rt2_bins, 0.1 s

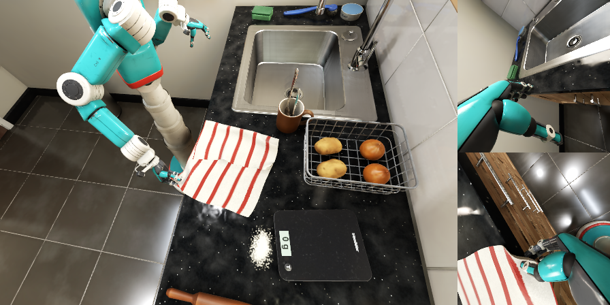R -99 -412 7, 60 -76 -24, -38 -1 -92, 5, tips 10 23 82, 14 37 83, 3 39 82, -8 36 80, -18 38 72. L 252 -25 129, 0 0 -100, -100 0 0, 63, tips 10 8 81, 14 -69 82, 3 -70 83, -8 -70 80, -19 -69 68. Camera -58 -731 625, 21 43 -88, 81 -58 -9

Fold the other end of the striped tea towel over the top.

0 128 128 128 128 128 128 253 128 129 128 128 127 128 128 127 128 128 127 128 128 127 128 128 128 128 128 128 128 0 128 128 128 128 128 128 128 128 128 128 128 128 128 128 128
